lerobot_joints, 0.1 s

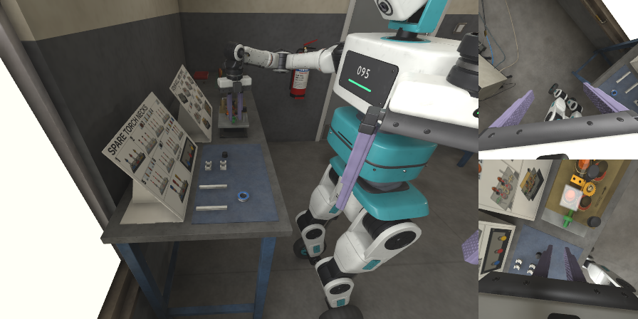R joints 62 61 -53 106 -99 106 118, 436 -340 140, -1 0 -100, -98 -18 1, 30. L joints 155 79 -121 118 -64 114 -89, 306 378 323, 0 0 -100, 76 -65 0, 128. Torso joints 388. Base. Camera 532 523 542, -11 -80 -59, -99 13 1
{"right_j1.pos": 62.2, "right_j2.pos": 61.4, "right_j3.pos": -52.7, "right_j4.pos": 105.7, "right_j5.pos": -99.4, "right_j6.pos": 105.5, "right_j7.pos": 118.4, "right_grip.pos": 23, "left_j1.pos": 155.3, "left_j2.pos": 79.2, "left_j3.pos": -121.0, "left_j4.pos": 118.1, "left_j5.pos": -63.7, "left_j6.pos": 113.8, "left_j7.pos": -89.4, "left_grip.pos": 100, "t1.pos": 388.1, "forward.pos": 0.0, "left.pos": 0.0, "turn_left.pos": 0.0}

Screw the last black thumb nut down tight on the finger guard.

{"right_j1.pos": 62.5, "right_j2.pos": 58.7, "right_j3.pos": -53.9, "right_j4.pos": 104.5, "right_j5.pos": -100.7, "right_j6.pos": 104.8, "right_j7.pos": 110.6, "right_grip.pos": 23, "left_j1.pos": 155.2, "left_j2.pos": 79.2, "left_j3.pos": -121.1, "left_j4.pos": 118.1, "left_j5.pos": -63.7, "left_j6.pos": 113.8, "left_j7.pos": -89.5, "left_grip.pos": 100, "t1.pos": 388.1, "forward.pos": 0.0, "left.pos": 0.0, "turn_left.pos": 0.0}
